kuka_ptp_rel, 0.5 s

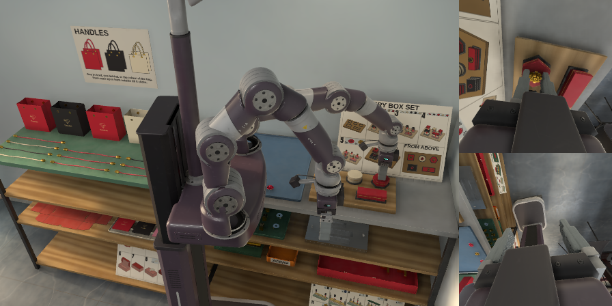R joints -15 -3 34 117 0 33 15, 329 -118 251, 0 0 -100, 0 -100 0, 94. L joints 19 77 2 50 0 50 -27, 578 367 66, 0 0 -100, -15 -99 0, 25. Torso joints 784. Base. Camera 245 -1033 1122, -15 81 -57, 99 15 -6

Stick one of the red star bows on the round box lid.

R: PTP_REL {A1 -0.01, A2 -0.18, A3 0.03, A4 0.20, A5 0.00, A6 -0.10, A7 0.02}
L: PTP_REL {A1 0.03, A2 -1.89, A3 0.44, A4 1.64, A5 0.00, A6 -0.27, A7 -0.03}
L: GRIP(44.1)
